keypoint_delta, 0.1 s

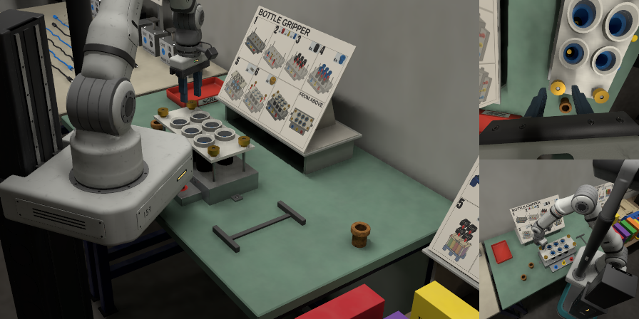R -131 744 1654, 0 100 0, -62 0 -78, 44. Base. Camera 1731, 0 50 87, 100 -1 0

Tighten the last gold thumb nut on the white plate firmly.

R475481484481500510517500490 B500500500
